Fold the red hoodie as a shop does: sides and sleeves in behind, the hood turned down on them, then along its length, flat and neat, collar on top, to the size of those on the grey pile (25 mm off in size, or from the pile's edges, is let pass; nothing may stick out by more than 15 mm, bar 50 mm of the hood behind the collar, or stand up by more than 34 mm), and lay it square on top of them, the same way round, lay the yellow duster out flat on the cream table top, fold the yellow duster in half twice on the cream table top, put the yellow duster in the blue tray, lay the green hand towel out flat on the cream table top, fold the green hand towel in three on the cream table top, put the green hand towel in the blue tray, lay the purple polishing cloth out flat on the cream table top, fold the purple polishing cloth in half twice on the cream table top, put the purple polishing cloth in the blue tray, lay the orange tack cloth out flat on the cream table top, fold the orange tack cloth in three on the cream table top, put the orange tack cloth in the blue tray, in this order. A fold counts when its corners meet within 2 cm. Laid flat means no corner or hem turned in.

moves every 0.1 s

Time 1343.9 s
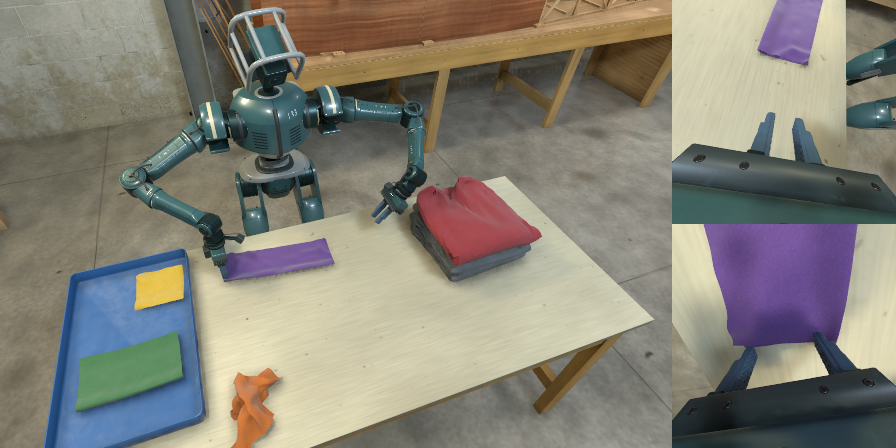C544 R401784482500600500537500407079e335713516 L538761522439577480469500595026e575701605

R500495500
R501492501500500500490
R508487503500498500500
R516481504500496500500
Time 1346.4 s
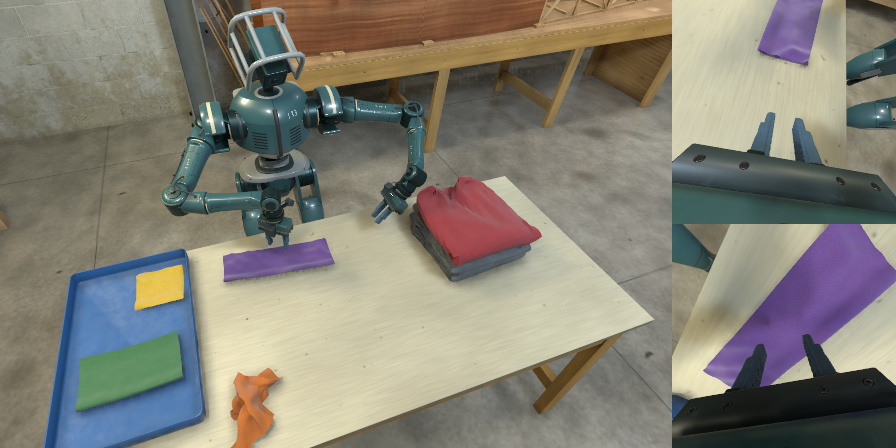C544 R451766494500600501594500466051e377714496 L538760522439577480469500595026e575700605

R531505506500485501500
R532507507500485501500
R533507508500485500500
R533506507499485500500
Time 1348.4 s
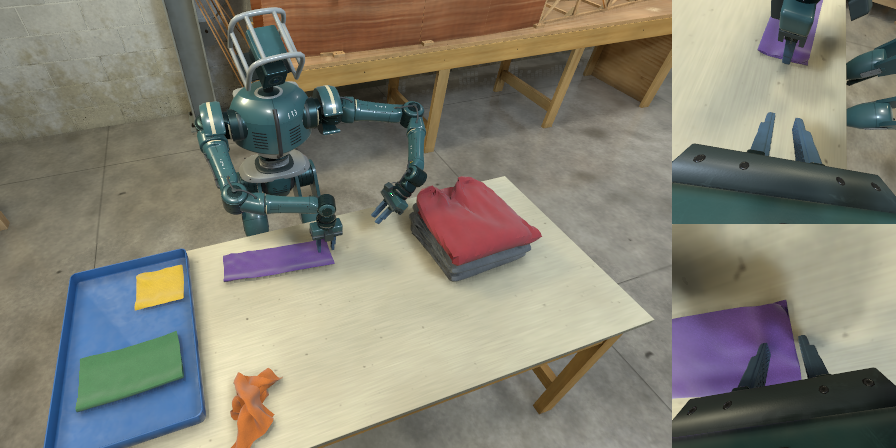C544 R492783505497600499596503529040e419719503 L538761522439577480469500595026e575701605

hold
hold
R500501500
R500504500
R500506500
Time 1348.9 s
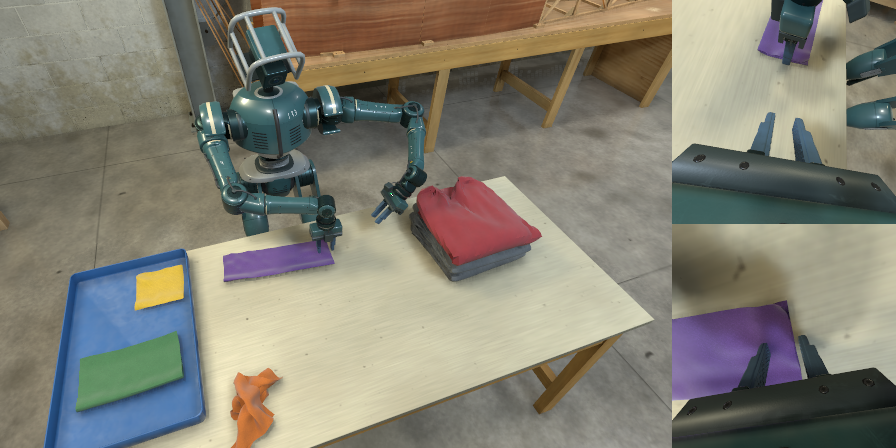C544 R492784505497600499596503529040e419720503 L538760522439577480469500595026e575701605

R500506500
R500506500
hold
hold
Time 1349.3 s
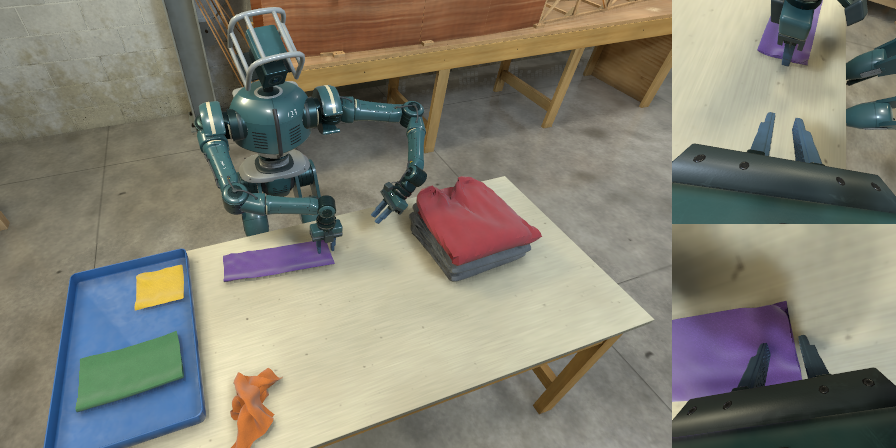C544 R492785505497600499596504529041e419720503 L538760522439577480469500595026e575700605

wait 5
R499505500500500500497
hold
R498506499500500500495
R497506499
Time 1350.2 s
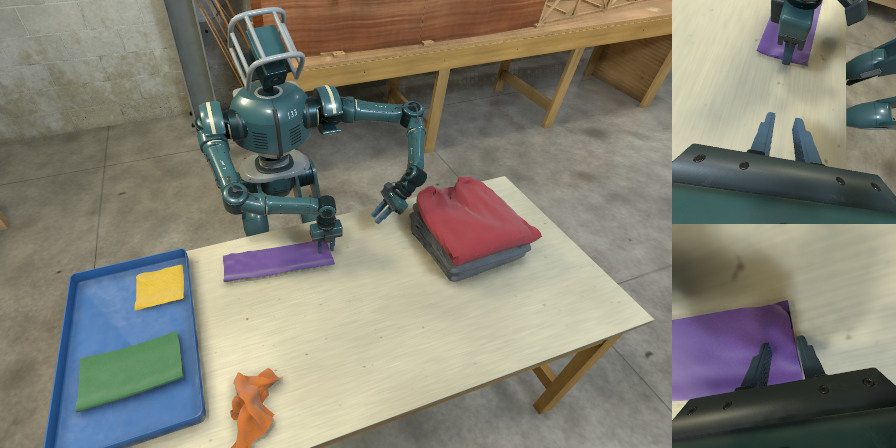C544 R492785505496600499596504529035e419720503 L538760522439577480469500595026e575701605

R497505499500500500495
hold
R498506499501500500497
hold
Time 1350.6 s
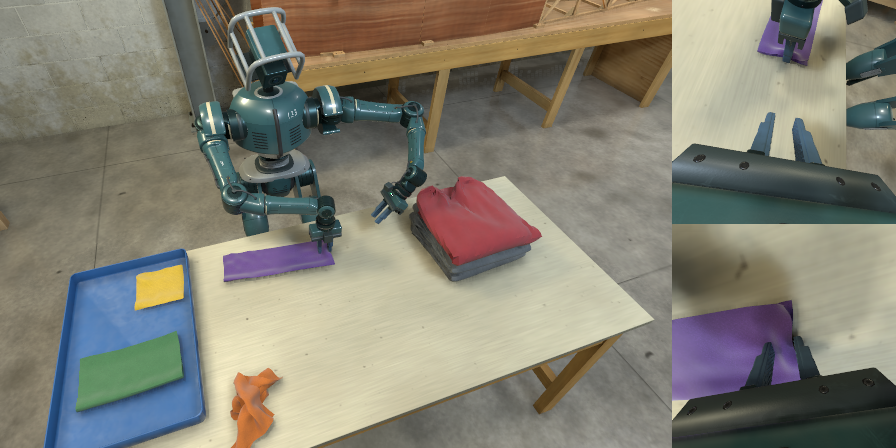C544 R491785504496600499596504529028e419720503 L538760522439577480469500595026e575701605

R498506499500500500497
R497505499
R498505499500500501497
R497506499
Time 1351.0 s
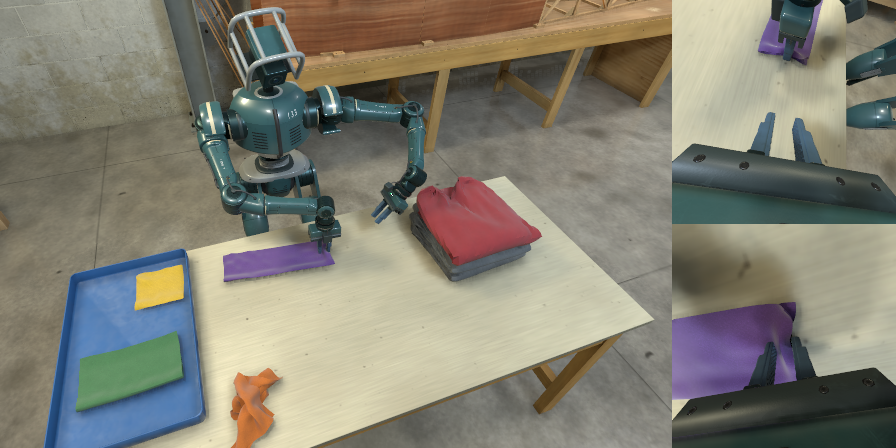C544 R490785504495600499596505529022e419719503 L538760522439577480469500595026e575701605

R498506499500500500497
R497505499
R498505499500500501496
R497506499
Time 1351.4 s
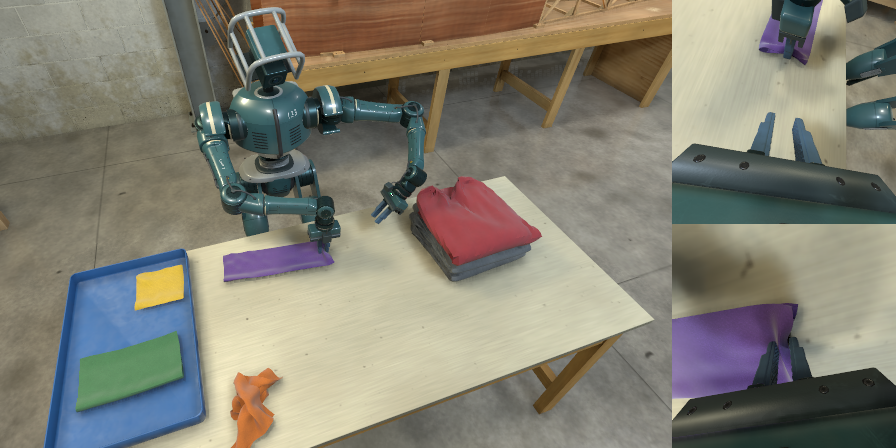C544 R489785504494600499596506529016e418719503 L538760522439577480469500595026e575701605

R498505499500500501497
R497505499
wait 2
R498506499
hold
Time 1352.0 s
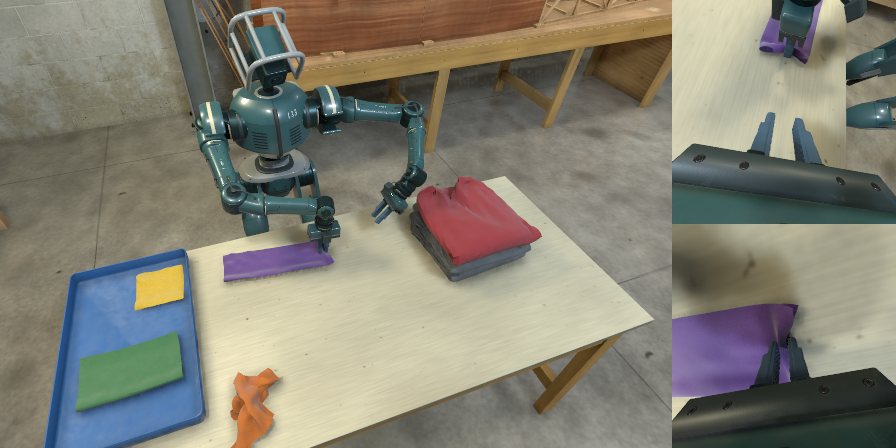C544 R489785504493600498595507529013e418719503 L538760522439577480469500595026e575700605

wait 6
R498505499
hold
hold
R499506499
R498506499500500501496
R497506499
R497506499
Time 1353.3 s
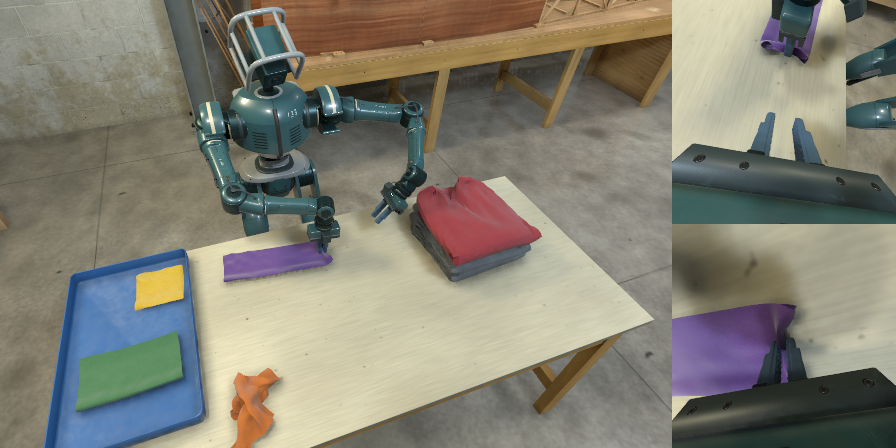C544 R489785504493600498595508529009e418719503 L538760522439577480469500595026e575700605

R497505499500500501497
hold
R497506499499501501500
R497506499499501502500
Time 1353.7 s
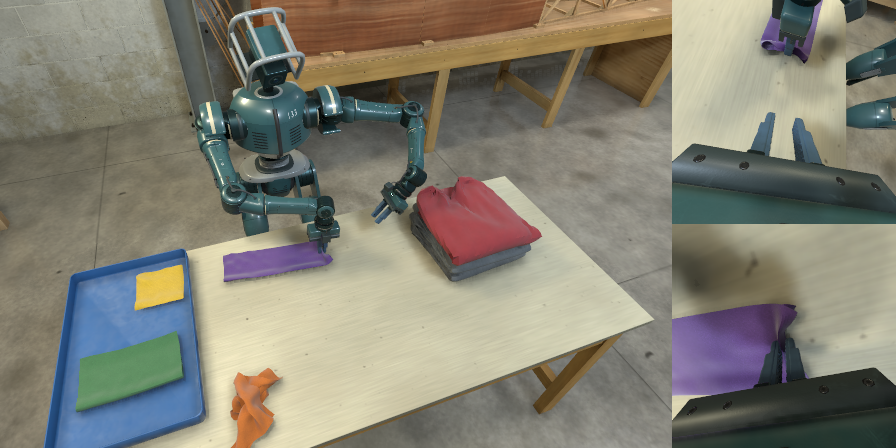C544 R488785504492600497595509529007e418719503 L538760522439577480469500595026e575701605

R497505499500500502500
hold
R497506499500500501500
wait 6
R496496499500500502500
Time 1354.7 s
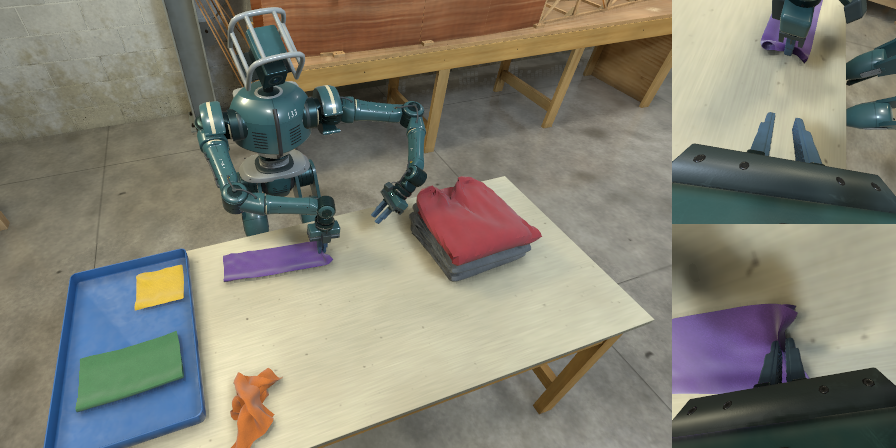C544 R488785503490600497595510529007e419719503 L538760522439577480469500595026e575701605

R495487498500500503500
R496480498499500503500
R495478499
R493478499
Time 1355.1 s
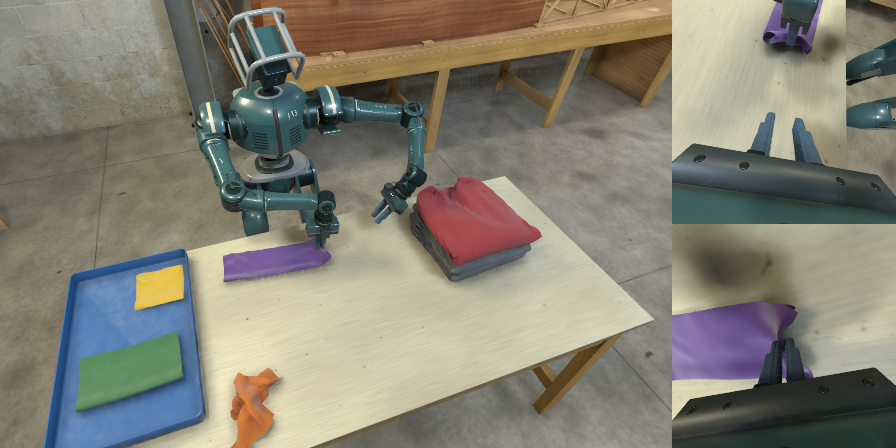C544 R486777503486599496595514529007e419714501 L538760522439577480469500595026e575701605

R489479497500501500500
R488479497501501499500
R488479497501501498500
R487480498
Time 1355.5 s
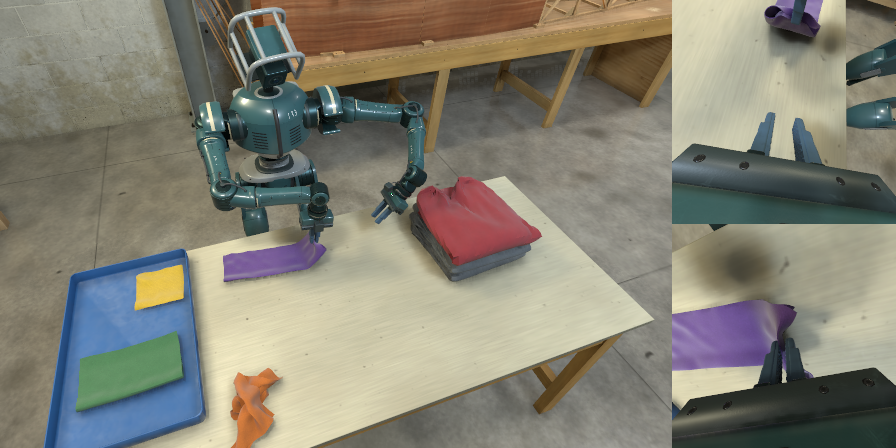C544 R481767501488599497595512528007e412710498 L538760522439577480469500595026e575700605

R486482498501501499500
R484484497501501497500
R480486496501501495500
R479487495502501494500
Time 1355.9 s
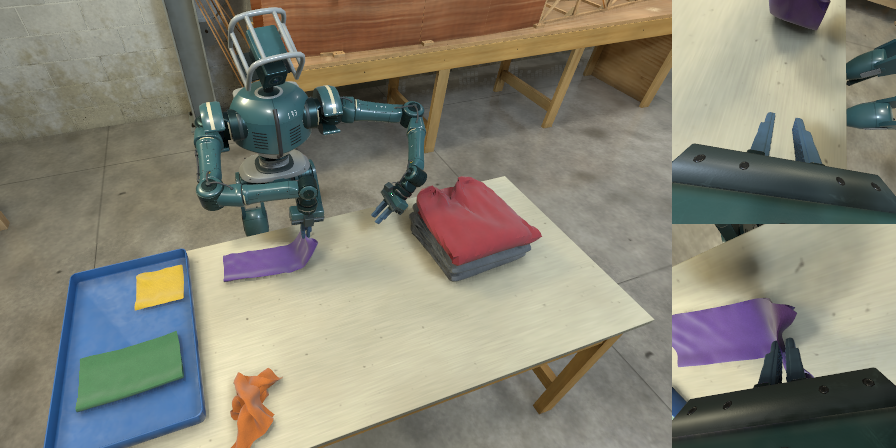C544 R473760500493600498596507526007e402707494 L538760522439577480469500595026e575701605

R479488494502501495500
R479488495501500495500
R478489495502500494500
R478492495502501493500
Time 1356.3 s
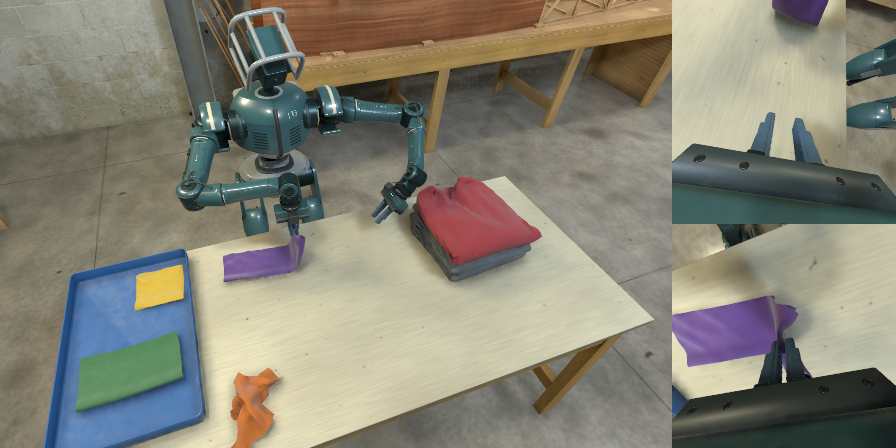C544 R464755498502600501597498526007e388706493 L538760522439577480469500595026e575701605

R478496495502501493500
R479497496502501493500
R479497496502501493500
R478497495502501493500
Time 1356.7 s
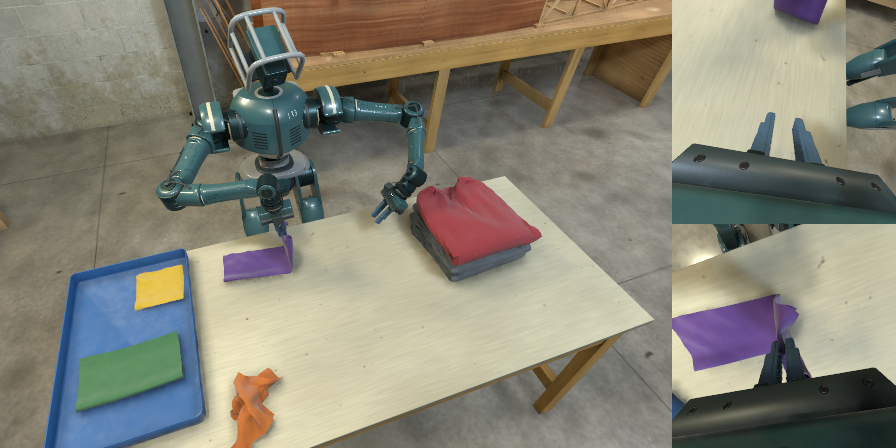C544 R455753496512599503596488524007e372707495 L538760522439577480469500595026e575701605

R478498494502501493500
R479500494502501493500
R479503495502500493500
R479505495502501493500
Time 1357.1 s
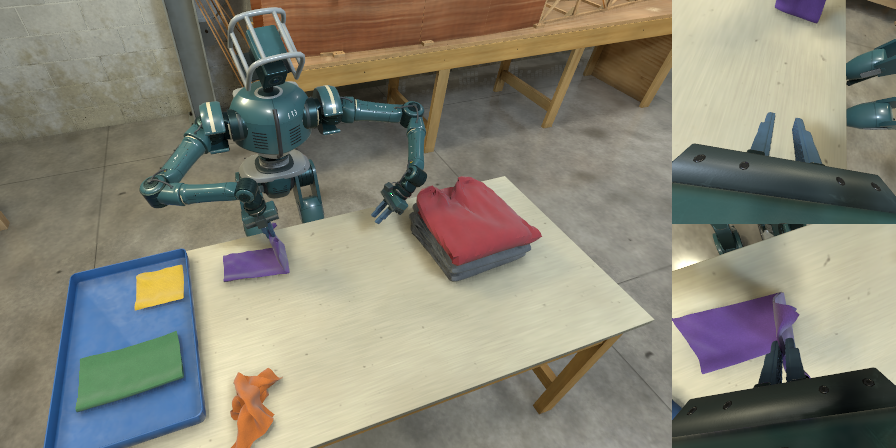C544 R445753493524597506594475522007e358709500 L538760522439577480469500595026e575701605

R480505494501501493500
R479505495501501493500
R479506496502501493500
R481510496502500493500
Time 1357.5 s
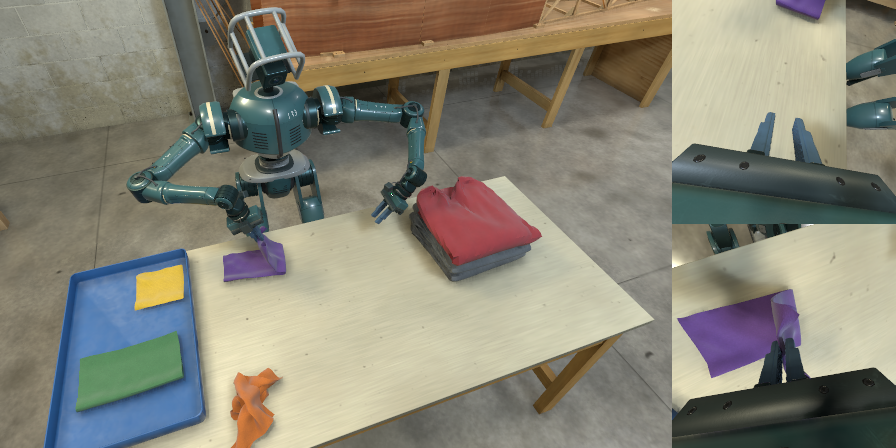C544 R435755490535593508591464520007e344710508 L538760522439577480469500595026e575701605

R483513497501500493500
R483514497501501493500
R483513497502501493500
R483513496501501494500
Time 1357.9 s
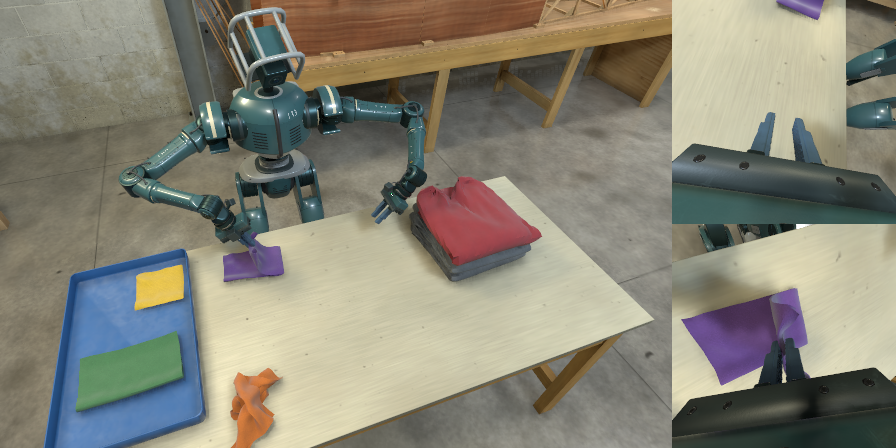C544 R428761489545589510587454519007e335711516 L538760522439577480469500595026e575701605

R484512496501501494500
R489508498
hold
hold
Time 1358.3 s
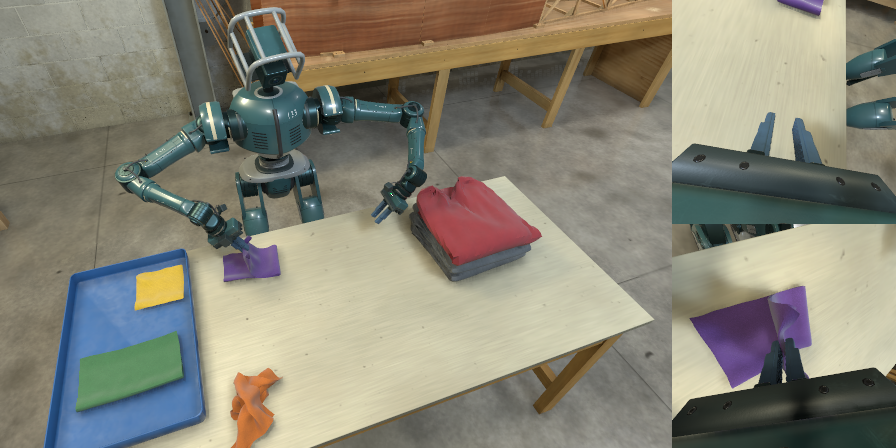C544 R423764488550586510584449517007e331711520 L538760522439577480469500595026e575701605

hold
hold
hold
R497505499500500498500
R493511497501501496500
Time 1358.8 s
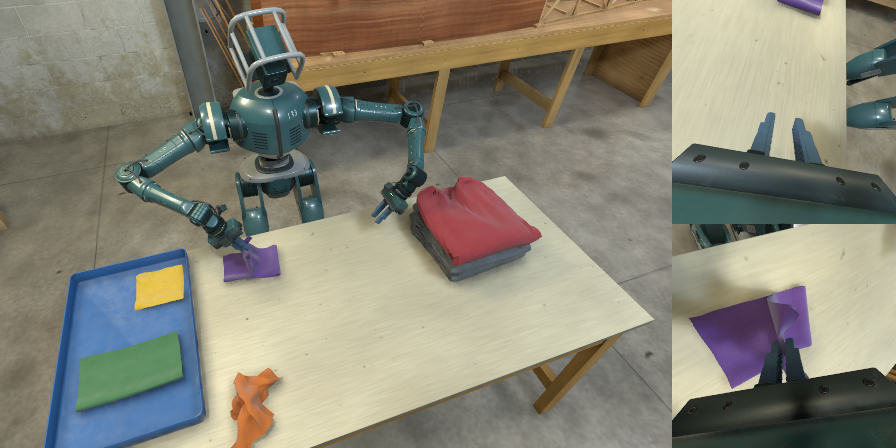C544 R423765488550586510584449518007e331711520 L538760522439577480469500595026e575701605

R491513497501501495500
R492513498501501495500
R491513497501501495500
R490512497501500495500
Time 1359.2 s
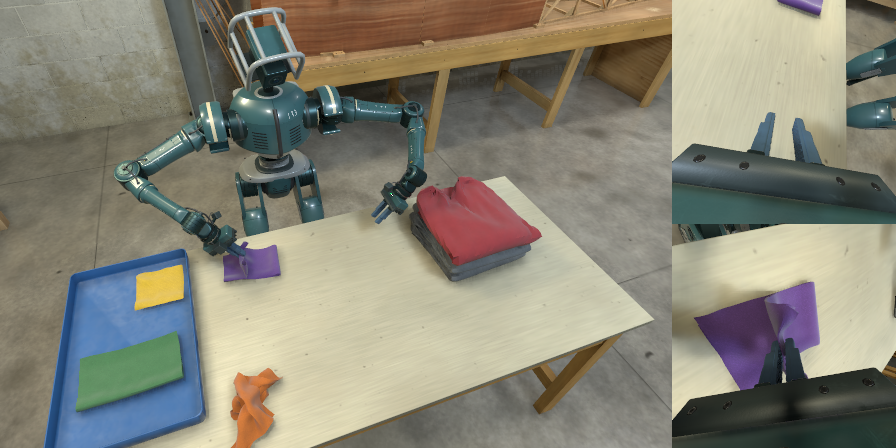C544 R419771486557582511580442515006e328711524 L538760522439577480469500595026e575701605

R490514497501500496500
R491516497500500496500
R491516497500500497500
R491514497500501497500
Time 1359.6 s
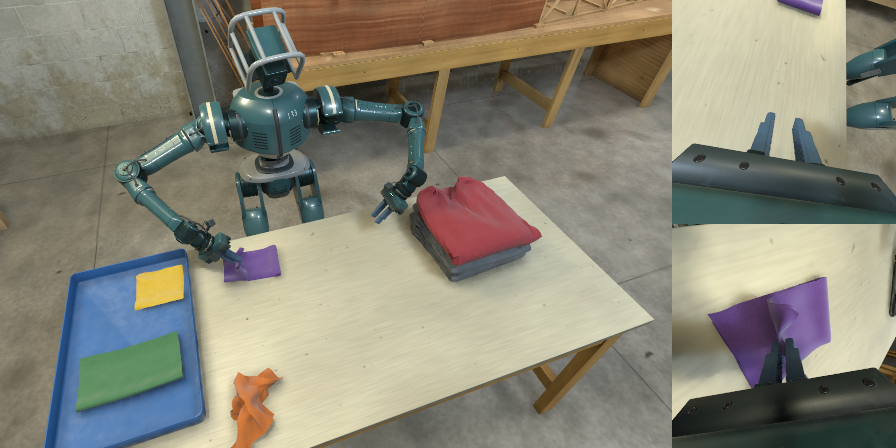C544 R415778485561578512577437515006e327713526 L538760522439577480469500595026e575701605

R494509499
hold
hold
hold
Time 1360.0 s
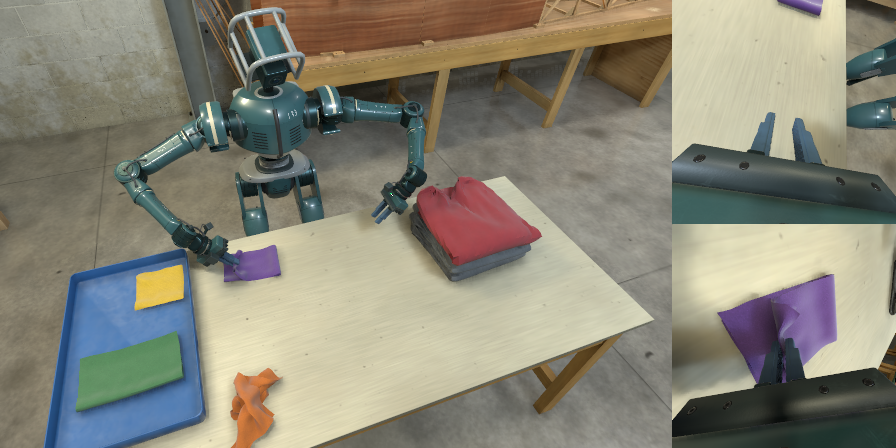C544 R413780485563577511576436514006e327713527 L538761522439577480469500595026e575701605

R495500500500499502500
R492500501500499503519
R495499501500500503500
R499498501500500502500
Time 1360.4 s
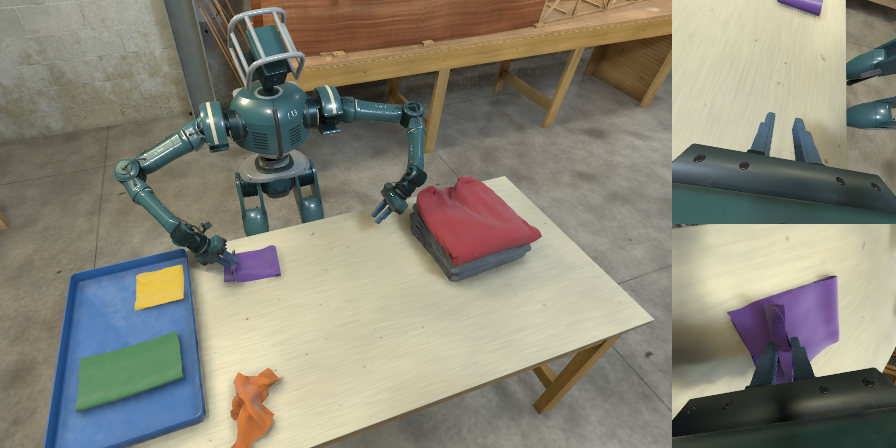C544 R411780485560579512578439515024e326712527 L538760522439577480469500595026e575701605

R501499501500500502500
R501499501500500502500
R502499501
R502499500499500502500
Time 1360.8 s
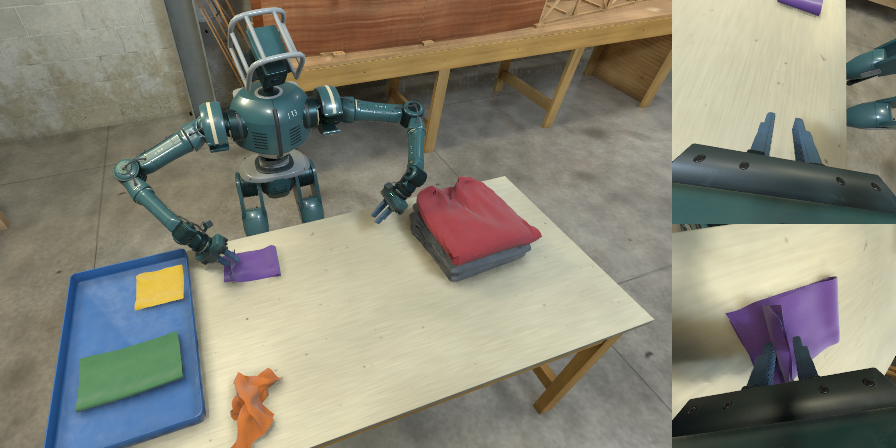C544 R411779485558581511579441515025e326712527 L538760522439577480469500595026e575701605

R502499500
R501498501500500502500
R501499501
hold
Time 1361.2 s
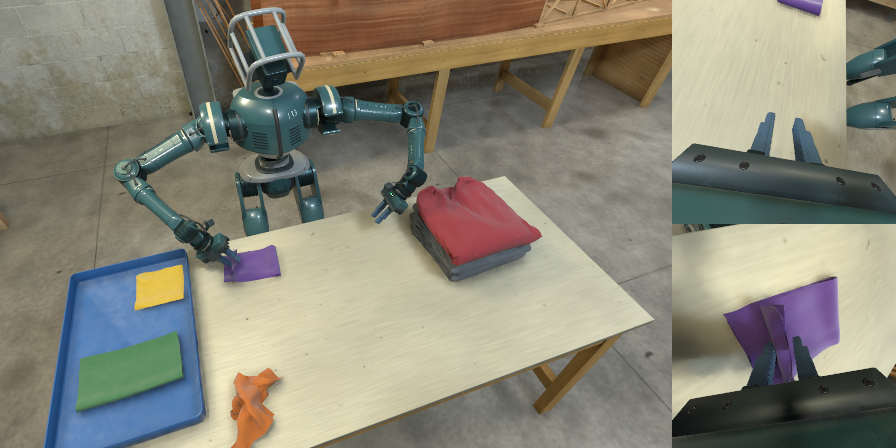C544 R412779485556582511581443515025e327712526 L538760522439577480469500595026e575701605

R500500500
hold
hold
hold
R494501499499500504506
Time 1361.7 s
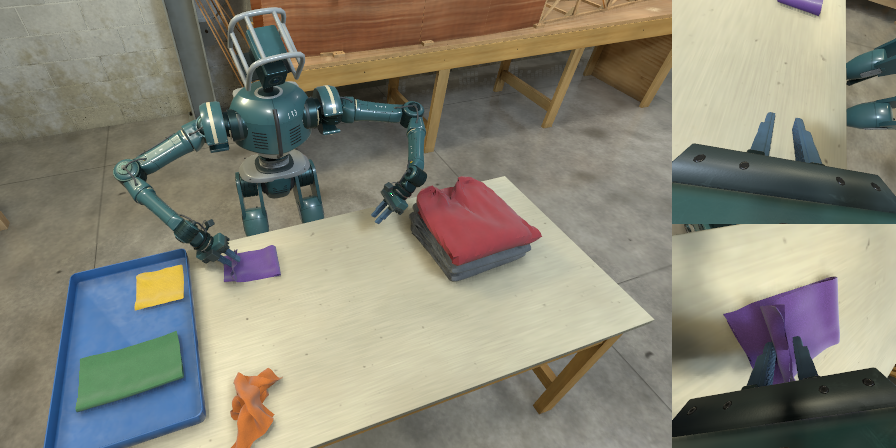C544 R412779485555583511581444515026e327712526 L538761522439577480469500595026e575701605

R489501498498500509500
R488500497497500511500
R489501497497500511504
R490502498498500511500
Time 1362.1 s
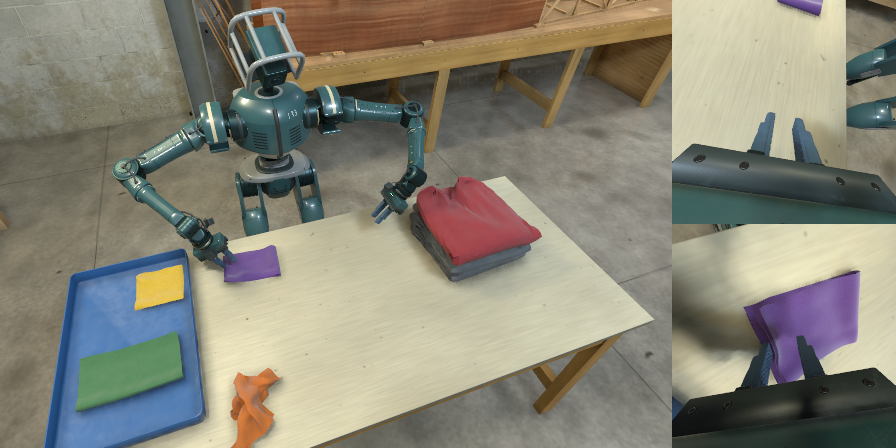C544 R406779484541591507589458517035e327711526 L538760522439577480469500595026e575701605

R491502498499500510500
R492502498499500510500
R492502498498500510500
R491502498498500509500
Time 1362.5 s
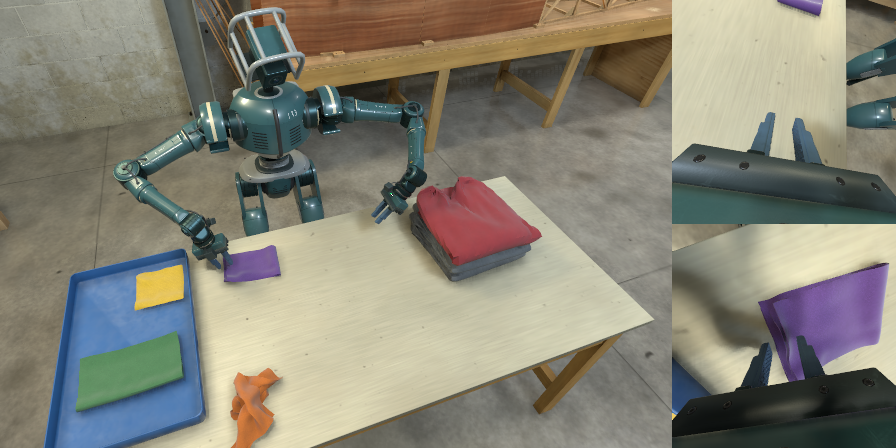C544 R403780483527596505595473518035e328711524 L538761522439577480469500595026e575701605

R491502498499500509500
R491501497499500509500
R489501497498500508500
R488501498498500508500
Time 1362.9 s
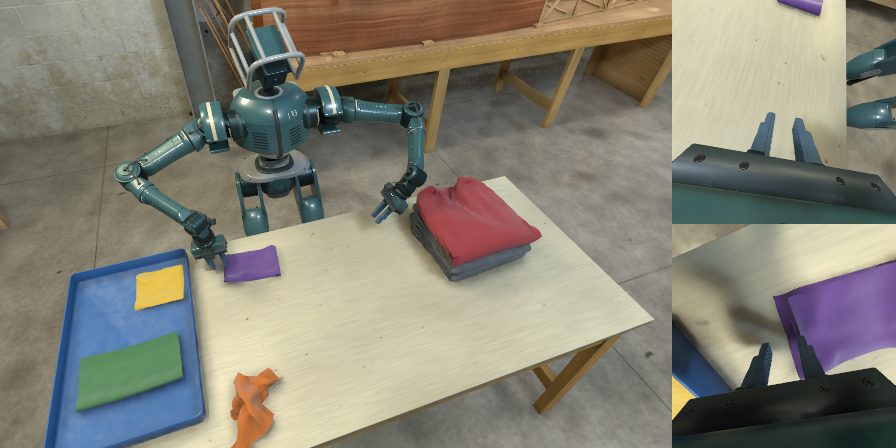C544 R398781482514599502597486519035e329711522 L538761522439577480469500595026e575701605

R488500498499500507500
R492496498500500504500
R494491499500500502500
R496489499
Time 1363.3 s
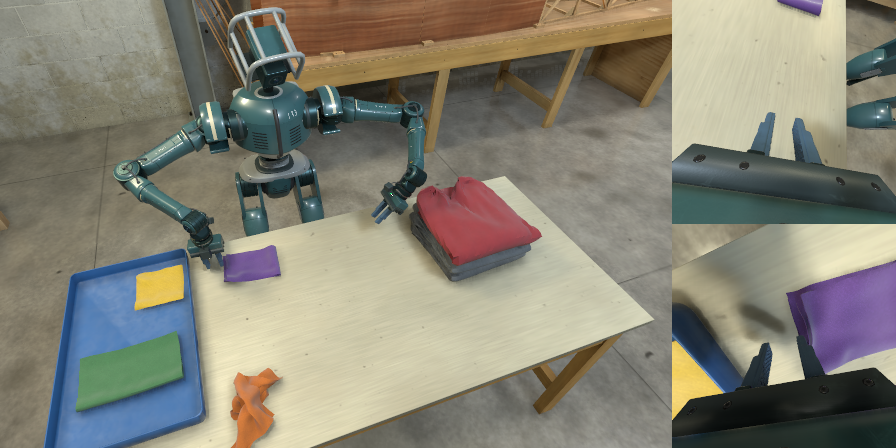C544 R394778481508600501598492519035e329710522 L538760522439577480469500595026e575701605

R497489499
R496489500
R495488500
R499487500500499500500
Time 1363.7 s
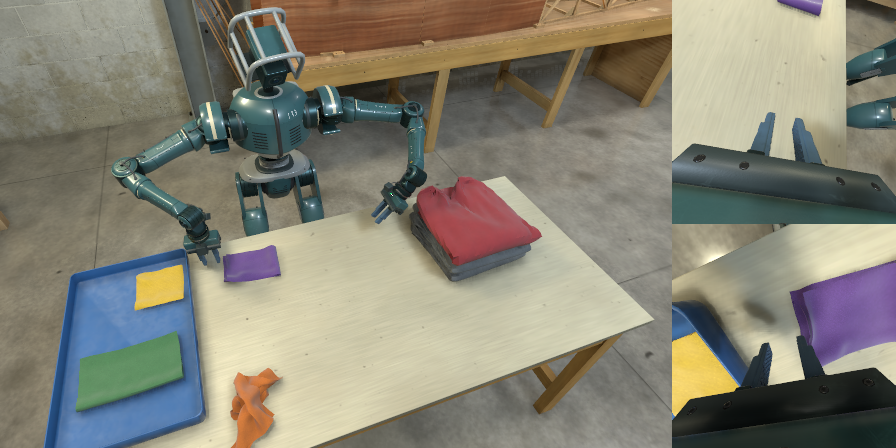C544 R393773481508600502598492519035e328708523 L538760522439577480469500595026e575701605

R503486500
R504487500500499500500
R504487501
R504486502500499500500
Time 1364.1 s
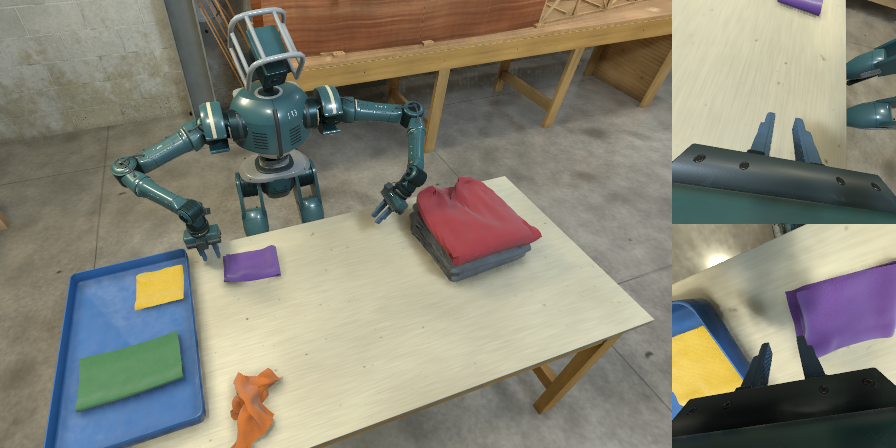C544 R394768481508600502598492520035e328707523 L538761522439577480469500595026e575701605

R504486501500498500500
R503486501
R503487502
R502492501
